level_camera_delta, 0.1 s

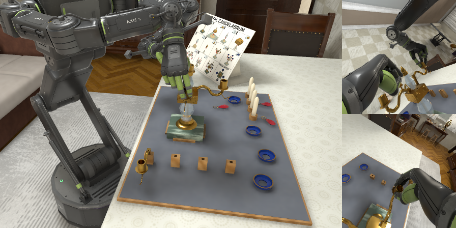R 52 374 702, 24 97 3, -9 6 -99, 14, tips 13 33 124, 24 59 124, 7 65 125, -10 43 56, -22 42 51. L 18 366 880, 50 42 -75, -24 91 35, 0, tips 21 -44 80, 17 -48 124, 6 -43 74, -10 -40 66, -22 -39 60. Base. Camera 616, 1 54 84, 100 -1 0

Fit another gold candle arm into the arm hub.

R500501502500500500486t504527489i497487495m499484494r500500500l500500500 L500500500t501499501i500500500m500500500r500500500l500500500
